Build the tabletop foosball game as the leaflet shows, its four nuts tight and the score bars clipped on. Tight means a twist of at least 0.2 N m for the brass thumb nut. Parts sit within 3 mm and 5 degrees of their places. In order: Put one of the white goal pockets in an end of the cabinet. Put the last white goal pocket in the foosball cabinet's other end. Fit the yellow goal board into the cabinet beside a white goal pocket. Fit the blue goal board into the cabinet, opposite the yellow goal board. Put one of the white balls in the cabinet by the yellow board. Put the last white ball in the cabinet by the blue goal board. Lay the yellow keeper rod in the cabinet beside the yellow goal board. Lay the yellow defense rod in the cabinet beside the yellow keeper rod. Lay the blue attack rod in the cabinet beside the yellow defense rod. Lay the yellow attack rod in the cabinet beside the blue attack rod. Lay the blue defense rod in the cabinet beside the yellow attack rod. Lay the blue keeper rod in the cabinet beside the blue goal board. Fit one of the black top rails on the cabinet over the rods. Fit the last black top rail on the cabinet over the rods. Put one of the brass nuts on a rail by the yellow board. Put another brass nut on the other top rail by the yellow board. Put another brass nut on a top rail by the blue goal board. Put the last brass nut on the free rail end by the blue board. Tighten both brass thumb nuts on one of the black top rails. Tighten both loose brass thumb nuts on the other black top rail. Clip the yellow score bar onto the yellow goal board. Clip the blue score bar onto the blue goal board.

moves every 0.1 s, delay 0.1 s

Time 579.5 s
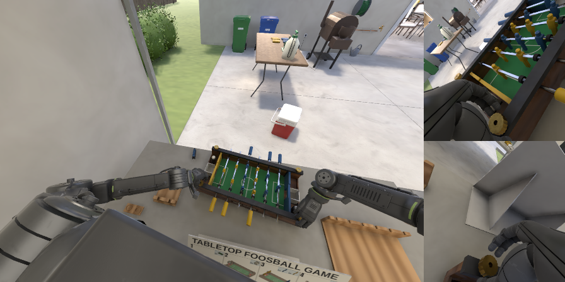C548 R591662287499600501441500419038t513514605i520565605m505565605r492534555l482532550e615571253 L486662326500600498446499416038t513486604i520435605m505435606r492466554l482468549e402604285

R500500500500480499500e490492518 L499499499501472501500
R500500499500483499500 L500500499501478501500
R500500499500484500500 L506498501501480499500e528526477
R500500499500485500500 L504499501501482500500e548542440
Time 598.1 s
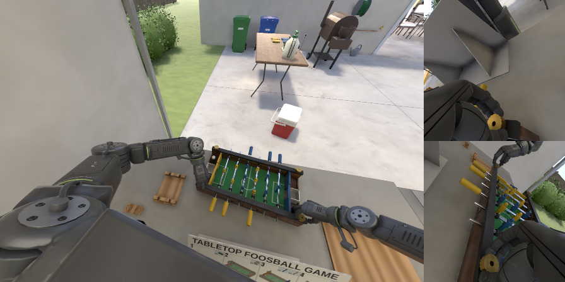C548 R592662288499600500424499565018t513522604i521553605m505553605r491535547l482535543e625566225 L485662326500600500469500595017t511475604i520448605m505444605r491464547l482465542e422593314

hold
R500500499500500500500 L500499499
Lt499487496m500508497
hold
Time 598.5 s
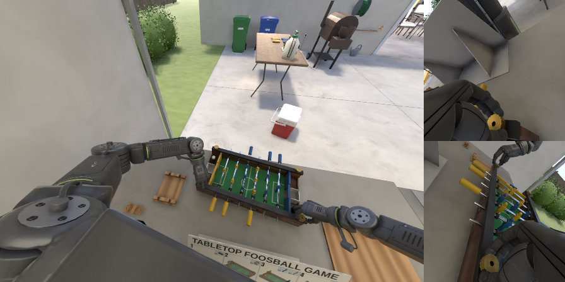C548 R592662288499600500424499566018t513522604i521553605m505553605r491535547l482535543e625566225 L485662326500600500469500595016t511475604i520448605m505444605r491464547l482465542e422593314

hold
R500499499500495499500t500508498i498494498m500496498 L503499499500498500500t499492498i499503499m500505498
R500498499501491499500t500501500i500499500m500499500 L505498499500495500500t500499500i500501500m500501500e501496503
R500497499501484499500t500499500i500501500m500501500 L505497499500488500500t500501500i500499500m500499500e496490504
R501497500501477499500t500499500i500501500m500501500 L504497499500479500500t499501500i500498500m500498500e489485503
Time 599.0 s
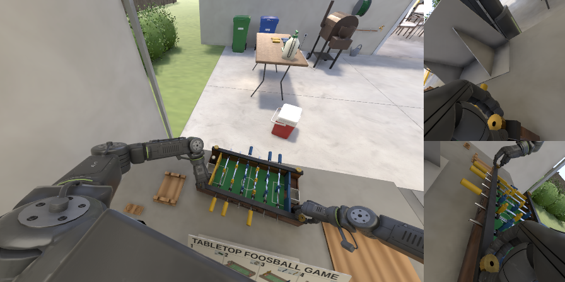C548 R592662288499600500423500563019t513522604i521553605m505554605r491535547l482535543e625566225 L485662326500600500467500594018t512476604i520448605m505444605r491464547l482465542e422593314

R501497499500468499500t499498500i500502500m500502500 L502497499500463500500t499501499i500498500m500497500
R501498499500461500500t499498500i500502500m500503500 L501498499500448500500t499501499i500498500m500497500
R499498498500456500500t500493500i500509499m500508500r500500501l500499502 L499498499500438500500t500506500i500491500m500493500r500501502l500501502
R498499498500454500500t500494500i500511499m500508500r500498503e491508534 L498499499500433499500t501508500i500490500r500501503l500501503
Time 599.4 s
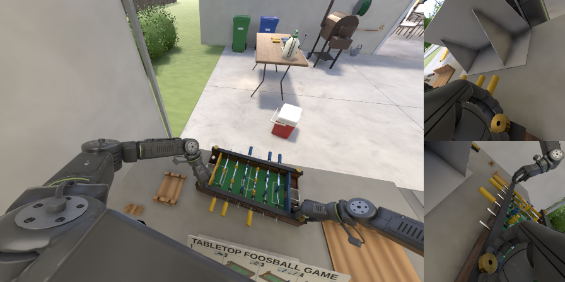C548 R592662288500600501407500536024t513520604i521557606m505556605r491535547l482535543e624568228 L486662326499600500437499578024t511480604i521445605m505441605r491464547l482465542e415589312

R498499498500453500500t500496500i499509499r500499505l501498504 L497499499500432499500r500502506l501502505
R499499499500453500500i499503500m500503500r500499503l500499502 L498500499500432499500t501503500i499497500l500500503e469495475
R500499499499454500500i499499500r500500502l501498503 L499499498500434499500t501500500r500500503l500500501
R500499499499455499500r500500502 L501498497501436498500r500500502l500500501
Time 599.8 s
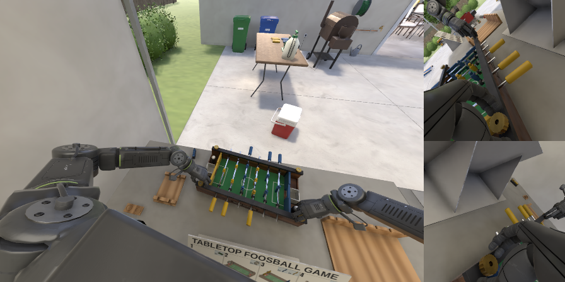C548 R592661288499600501401499485039t513514604i520567605m505564605r492534552l482534546e621570238 L486662326498600500401498514039t512487604i520436605m505435605r491466552l482467547e403585305

R500499499500455499500l501499502e486500533 L502497498502436498500
R499499499500455499500r500500502 L502497500502434498500r500500502
R499500499500454499500r500500502l500500501 L501498502503432499500l500500501
R499501500499454499500e483499530 L500500503503431499500l500500501
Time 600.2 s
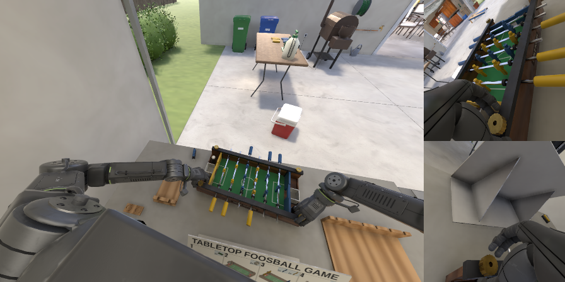C548 R592661287499600501421500439038t513514604i520565605m505565605r492534554l482532549e617570248 L486662325499600498416498446038t513486604i520436605m505435605r491466554l482467548e399592295

R500501500500462499500l500500501 L499500502503443500500l500500501
R500500500500473499500 L499500500502459500500l501500501
R500500499500482499500l500501501 L499500499502474501500
R499500499500487499500 L499500499501482501500
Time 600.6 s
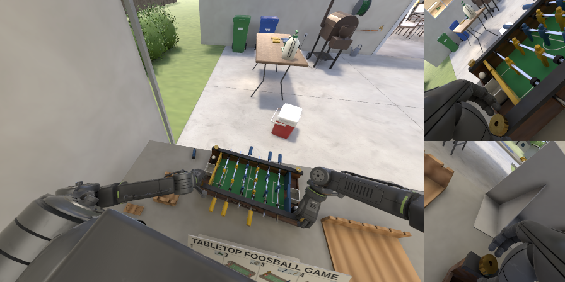C548 R592662288499600500455500411038t513514604i520565605m505565605r492534555l482532550e613570255 L486662326501600499466499406038t513486604i520436605m505435605r491466555l482467549e405606285

R499500499500488500500 L499500499501485501500l500500501
R499500499500489500500e494496511 L499500499500486500500
R500500499500489500500 L505499499501487499500e518519486
R500500499500489500500 L515494502502489497500e544544443
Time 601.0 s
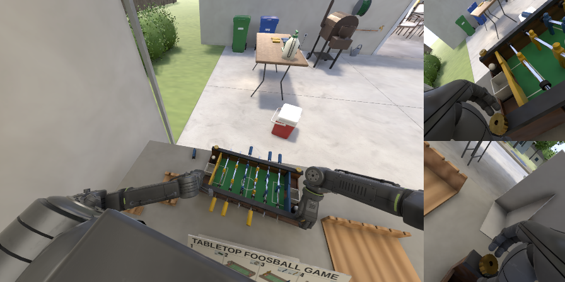C548 R591662288499600500468500405038t513514604i520565605m505565605r492534555l482533550e612570258 L486662326500600500485500401038t513486604i520436605m505435605r491466555l482467550e409611282

R500500498500490500500e495495509 L503499500501488500500e561553407
L492503498499490502500e553541414
L484506496e531519446
Le513506479
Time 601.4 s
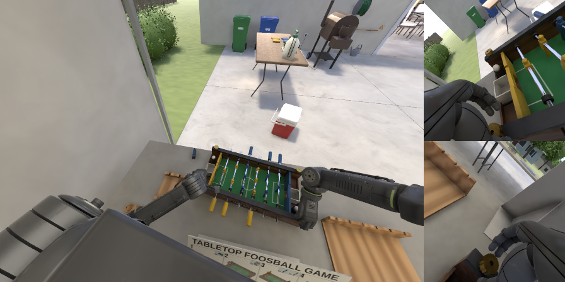C548 R592662287499600500479500402038t513514604i520565605m505565605r492534555l482533550e611568260 L489661326502600500497500400038t513486604i520436605m505435605r491466555l482467550e423625261

hold
L498501500501499501500
hold
hold
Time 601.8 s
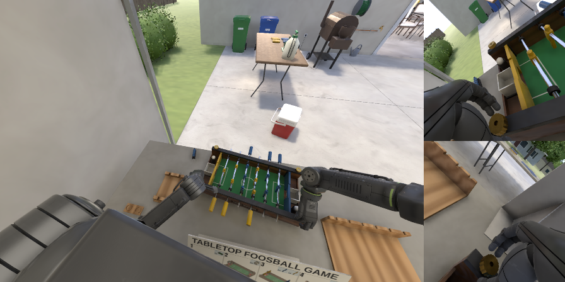C548 R592662287499600500480500402038t513514604i520565605m505565605r492534555l482533550e611568261 L486662326500600499500499400038t513486604i520436605m505435605r491466555l482467550e426626256

hold
R499500499500501500500t500501500i500499500m500498500 L499499499500502500500t500498500i500502500m500502500
R498500500500503500500t500505500i500495500m500495500 L499499500500503500500t500495500i500505500m500505500
R498500500500504500500m500495500 L499499500500504500500m500505500
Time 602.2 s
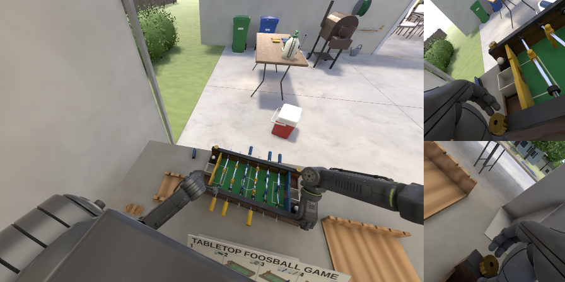C548 R592662287499600500479500402038t513514604i520565605m505564605r492534555l482533550e610568261 L486662326500600500500500400038t513486604i520436605m505435605r491466555l482467550e426626256

R499500499500504499500t500504500i500496500m500495500 L498499500500504500500t500496500i500505500m500505500
R500500498500504499500t500504500i500496500m500495500 L499500499500504500500t500496500i500505500m500505500
R500500498500505500500i500496500m500495500 L499500498500505500500t500496500i500505500m500505500
R500500499500506500500t500504500i500496500m500495500 L500500499500506500500t500496500i500505500m500505500
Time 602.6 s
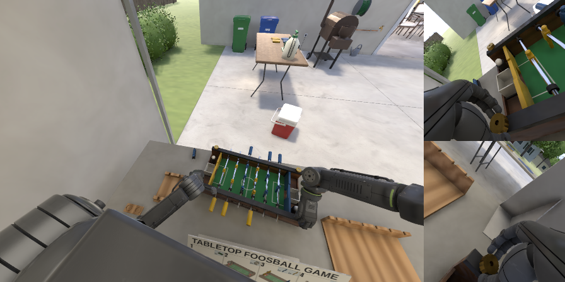C548 R591662287499600500476500403028t513519604i520560605m505559605r492534555l482533550e611568260 L486662326500600500496500400028t513481604i520441605m505441605r491466555l482467550e425625256

R499500499500509500500t500499500i500496500m500495500 L499499499500510500500t500496500i500505500m500505500
R499499499500521500500i500496500m500495500 L500499499500527500500t500499500i500501500m500501500
R499499499500533500500i500496500m500499500e509503486 L500499499500546499500t500494499i500503499m500503499r500500499l500500499
R500499499500543500500i500496500 L500499498500560499500t501488497i499506498m500505497r500500497l500500498
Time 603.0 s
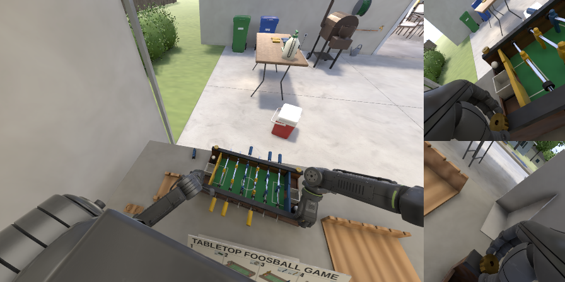C548 R591662287499600500465500406022t512519604i520554605m505553606r492534555l482533550e611569259 L486662326499600500484500401021t513479605i520445606m505445606r491466555l482467550e421624258

R500500500500547500500i500496500 L500499498499566499500t501485496i499508498m500507497l501500498
R500500500500548500500t501505500i500499500m500496499e515501472 L499499498499568499500i499507498l501500498
R501500500501549500500t501510499i499497499m500494498r500500498l500500498 L498499498499568499500t503485496i499508498m500508497r500500498l501499498
R501500499501549501500t501512497i499496498m500493497 L497499499499568499500r500500498
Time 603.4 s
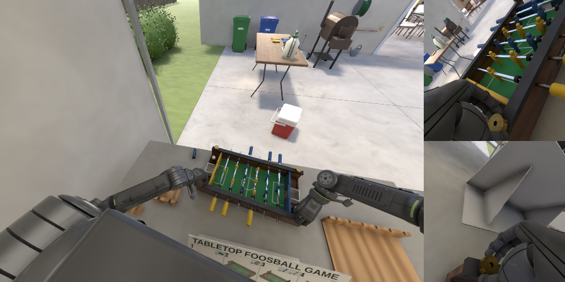C548 R592662287500600500424500434021t512519604i520552606m505553606r492534555l482533550e616570251 L487662326499600500424499436019t511477604i520447605m505445605r491466553l482467548e404610276

R501500499501549501500t501512497i498493498m500493497r500500497l501500498e515497466 L497499500499567499500r500500498l500500498
R501499498501549501500t501513496i498493497m500492496l501500498 L498499500499567499500
R501499498500548500500r500500498 L499499499499568499500r500500498l500500498
R501499499500548500500i499492497r500500498l500500498 L499499498499569498500
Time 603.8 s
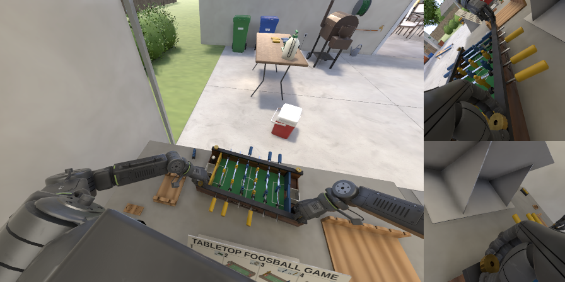C548 R591663287500600500401500484018t512522604i520553605m505552606r492534552l482533548e621569240 L486663326498600500400498506018t513477604i520446606m505445605r491466551l482466546e402597294

R501499499500548500500t504512497m499491496r500500498l500500498 L499499498499570499500e542503536
R501499499501549500500r500500498 L499499498499570499500i498509497r500499498l500499498e545491543
R501499498501546500500e506495471 L499499498499566500500e545481546
R500499498501534500500m500491497r500501498l500501498 L499499499499547500500
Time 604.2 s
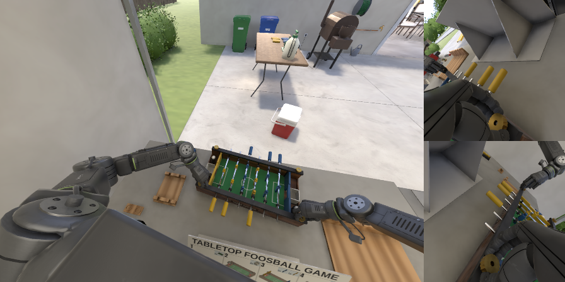C548 R591663288500600500407500537018t512522604i521553605m505552605r492533550l482533546e624567229 L486663326500600500433500574018t513477604i520447605m505446605r492466549l482466544e414597305

L499499500500526501500
hold
R499499498 L499499499500503500500t502484495i499507498m500507498r500499499
Rt501512497r500501499l500501499
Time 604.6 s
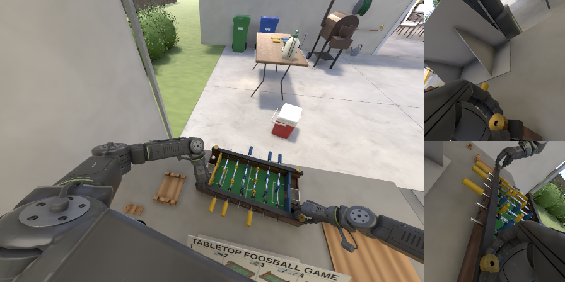C548 R591663288500600500422500563018t513522604i521553605m505552606r492534548l482534544e625566224 L486662326500600500468500595018t513478605i520447605m505446605r492465547l482465543e422593313

hold
hold
R500499498500497500500t501506499i499496499m500495498 L499499498500497500500t501492498i499504499m500504499e499495503
R500498498500494500500t501500500i500499500m500499500r500499501l500499501 L499498498500494500500t499500500i500501500m500501500e497492504
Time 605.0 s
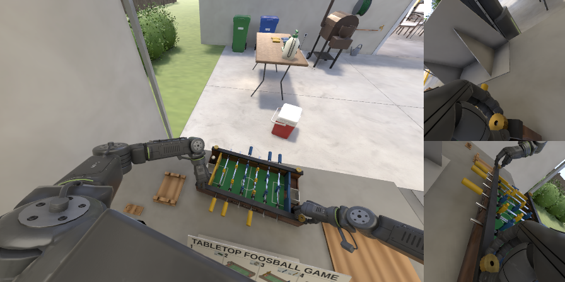C548 R591663288500600500423500563018t513522604i521553605m505552606r492535547l482535543e625566224 L486662326500600500469500595018t513477604i520446605m505446605r492464547l482465543e422593313

R500498498500487500500t500499500i500501500m500501500 L499498499501487500500t500501500i500499500m500499500e492488504
R499497498500479499500t500498500i500501500m500501500 L500498499501479500500t500501500i500498500m500498500
R499498498500469499500t500498500i500501500m500502500 L500497499501463500500t501501500i500497500m500497500
R498498498500461500500t500497500i500502500m500502500 L500497499500448500500t501502500i500497500m500497500e466490484
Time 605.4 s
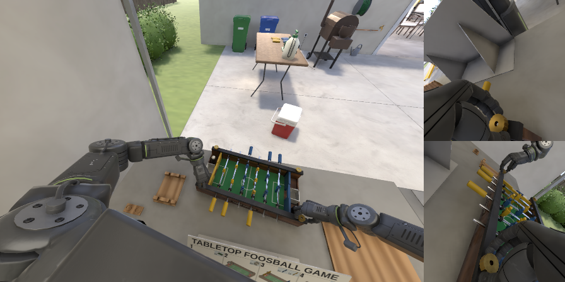C548 R592662288500600500416500555021t513521604i521556605m505554606r492534548l482534544e624567225 L486662326500600500459500591022t513480605i520445606m505444606r492464547l482465543e420590314

R499498498500455500500t500492500i499509500m500511499r500500502l500500501 L500498499500438499500t501508500i500491500m500491500r500501503l500501503
R498498499500453500500t500494500m501512498r500498502 L499499499500433499500t500507500
R499499500500454500500m501508499r500500505l501499504e490506535 L499499500500432499500t499504500r500502506l501502505
R499499500500454500500m500501500r500500503 L500499500500433499500r500501504l500500503
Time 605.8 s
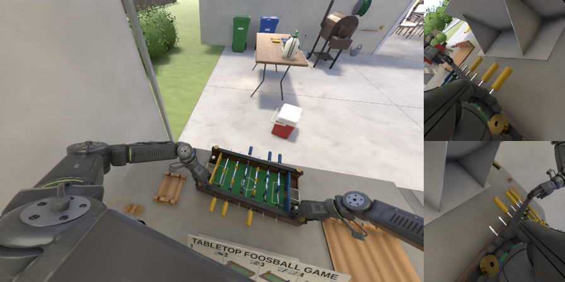C548 R592662287500600501401500511036t513515604i521562606m505564606r492534550l481534545e623570232 L486662326498600500414498551036t513486605i520437606m505437606r492465549l481466545e408587309

R500499500500455500500l500500503 L501498498501435498500l500500503
R500499500500456500500m500499500r500500502l500500501 L503497497501437497500r500500502
R500500499500456499500l500500501e486501533 L503496497501436497500
R500500499500455499500l500500501 L503496500502434497500r500500502e499540461
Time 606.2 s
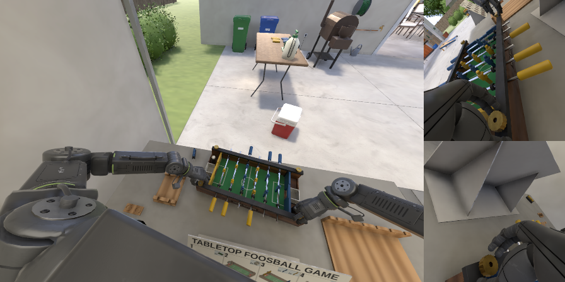C548 R591661287499600501408499462039t513514604i520565605m505565605r492534553l482533548e620571242 L485662326497600499402497480039t513486605i520435606m505435606r492466553l482466548e400586301

R500500499500454499500r500500501l500500501 L502497502503432498500l501501501
R500501499499453499500l500500501e483498532 L500498503503431499500
R500501499499461499500e485495528 L499499502503442499500
R500501499499472499500 L499498501502458499500
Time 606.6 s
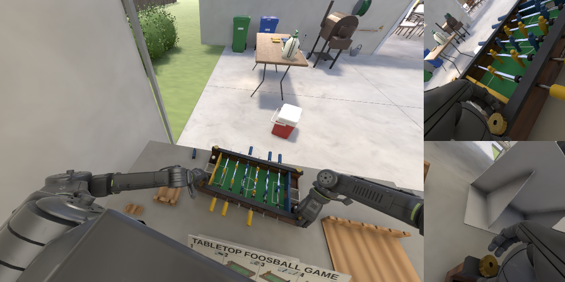C548 R592662287499600501438500422039t513514604i520565605m505565605r492533555l482533549e615571252 L486662326499600498440498420039t513486605i520435606m505435606r492466555l482467550e401600290

R500500500500482499500 L499499500502473500500
R500500499500487500500e494496510 L500499499501481500500
R500500499500489500500 L500499499501484500500
R500500499500489500500 L500500499501486500500
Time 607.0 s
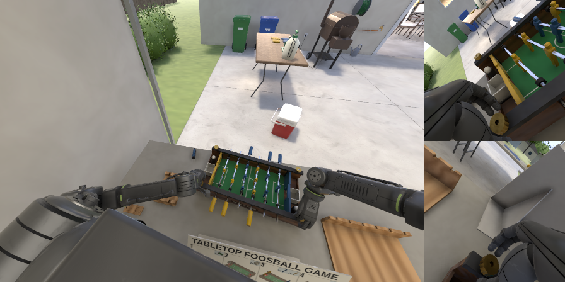C548 R591662287499600500461500408039t513514604i520565605m505565605r492533555l482533550e612570257 L486662326500600499476499403039t513486605i520435606m505435606r492466555l482467550e407609284

R499500499500489500500 L501500499501486500500
R499500499500489500500 L517494501502490497500e533535463
R499500499500490500500 L509496501501488498500e558554414
R500500498500492499500 L497501499500489501500e558549406
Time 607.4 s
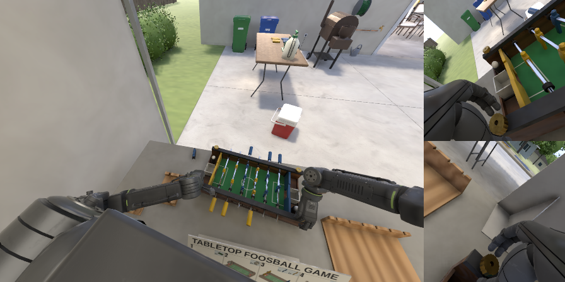C548 R592663287499600500473499404039t513514604i520565605m505565605r492533555l482533550e611569259 L487662326501600500491500400039t513486605i520435606m505435606r492466555l482467550e412614280

L484506496
hold
R499499500500500500500
hold
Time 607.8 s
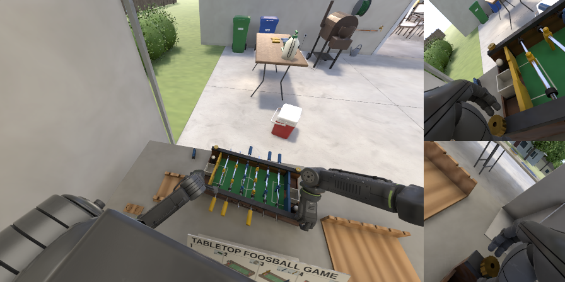C548 R591663287500600500480500402039t513514604i520565605m505565605r492533555l482533550e610569261 L486662326501600500500500400039t513486605i520435606m505435606r492466555l482467550e425626258

hold
hold
R500499499500501500500t500502500i500497500m500498500 L499499499500501500500t500497500i500503500m500503500
R499499499500503500500t500505500i500494500m500495500 L499499499500503500500t500495500i500506500m500506500
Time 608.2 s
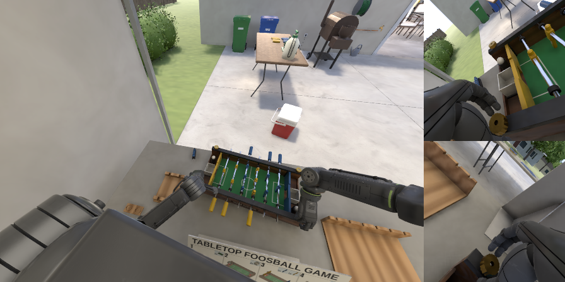C548 R591663287499600500480499402039t513514604i520565605m505565605r492533555l482533550e610569260 L486662326500600500500500400039t513486605i520435606m505435606r492466555l482467550e426626256

R499500499500504500500m500495500 L499499499500504500500t500495500i500506500
R499500500500504500500t500504500i500494500m500495500 L499499499500504500500t500495500i500506500m500506500
R499500499501504500500t500503500i500494500m500495500 L499500499500504500500t500495500i500506500m500506500
R499499499501505500500t500503500i500494500m500495500 L499500499500505500500t500495500i500506500m500506500
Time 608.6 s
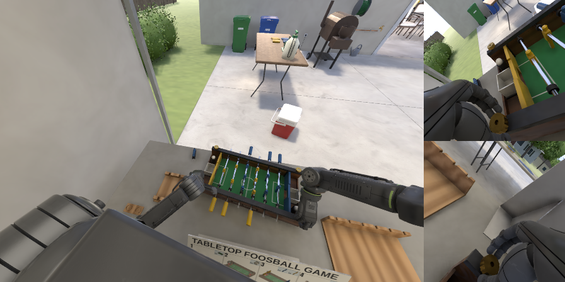C548 R591663287499600500476499403029t513518604i520558606m505560605r492533555l482533550e611569260 L486662326500600500497500400027t513481605i520442606m505441606r492466555l482467550e424625257

R498499499500506500500t500503500i500494500m500495500 L499500500500506500500t500495500i500507500m500506500
R499499499500509500500t500499500i500494500m500495500 L499500499500510500500t500499499i500502499m500502499
R499499499500521500500i499499500m500495500 L499500499500527500500t500494498i499504498m500504498
R500499499500533500500i499499499m500495500e509502486 L499500498500546500500t500488497i499506498m500506497r500500498l500500498
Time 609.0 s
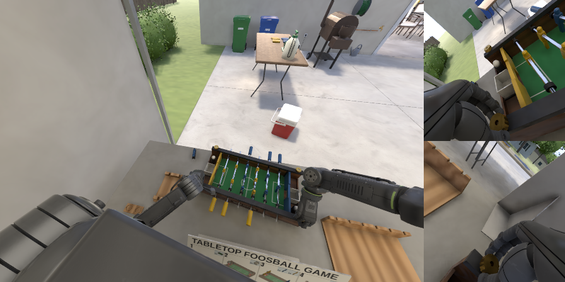C548 R591663287499600500470500405022t513519604i521553606m505554605r492533555l482533550e611569259 L486662326500600500490500400020t513478605i521446606m505445606r492466555l482467550e422624258

R500499500500543500500t500504500i499495499m500498499 L499499498500560500500t501484496i498509498m500508497
R500499501500547500500t500510498i499492498m500496498r500501499l500500499 L499499498499567499500r500500497l501500498
R500500501500549500500t501515496i499490497m499494496r500500497l500500498e515501472 L499499498499568499500l501500498
R501500501501549500500t501515496m499492496l501500498 L498499498499568499500m500509497r500500498
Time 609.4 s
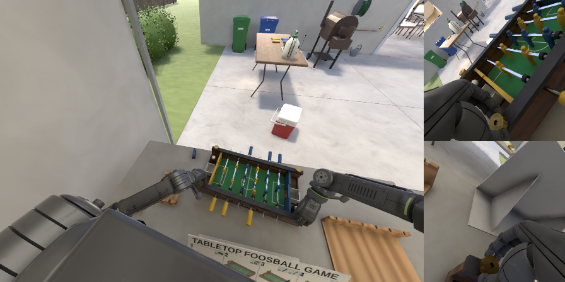C548 R591662287500600500434500425020t513520604i520551606m506553606r492534555l482533549e615570253 L487662326499600500437500422018t512476604i520447606m505445606r492466553l482467548e407613271

R501500501501549500500t501514497i498490497r500500498l501501498 L497499499499567499500r500500498l500500498e490455559
R501499500501549500500t501513497r500500498l501501498 L497499500499567499500
R501499500501549501500r500500498 L498499501499568499500r500500498l500500498
R501499500501549501500i497489496r500500498l500500498e512495467 L498499501499569499500
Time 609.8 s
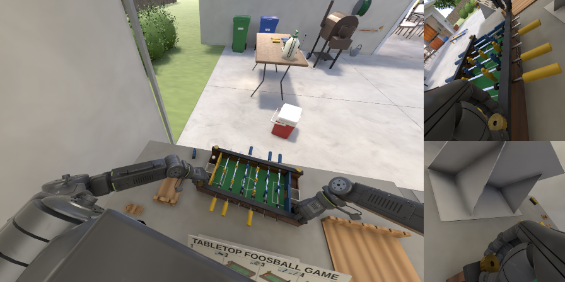C548 R591663288500600500404500470017t513522604i521551606m505552605r492534552l483534547e620570243 L486663326498600500401498487018t512476604i520447606m505445606r492467551l482467546e401598291

R501499500501548500500 L499499500499570498500i499508497r500500498l500499498
R500499500500548500500r499500498l500500498 L500499499498570499500e542502537
R500499500500549500500e508496467 L500499499498570499500e545490544
R500499499501547500500 L500498499499566500500r500499499l500499499e545480547
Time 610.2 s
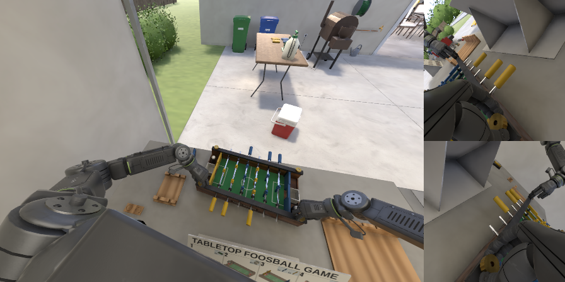C548 R591663288500600500403500524017t512522604i521551606m504552605r492534550l482534545e623568232 L486663326500600501419499559017t513476604i520447605m506446606r492467549l482466544e410598302

R501499499501534501500t502513497r500501499l500501499 L500498500499548500500
hold
L499498499500511501500
Lt500484495i499506498m499507497r499499499l500499500
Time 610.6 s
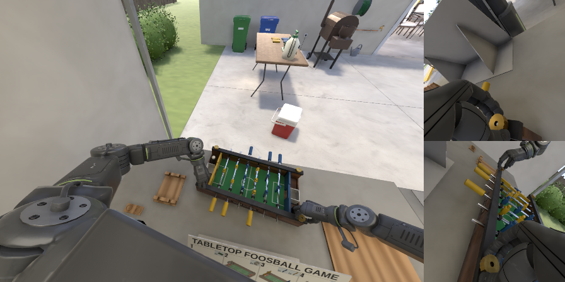C548 R591663288500600500422500562017t513522604i521551606m504552605r492534548l482535544e625566225 L486662326500600500466500594018t514477605i520448605m506447606r492466548l482466543e422593313

Ri497488496m501494498r500501499l500500499
L500499499500500500500
R500499499500500500500
hold
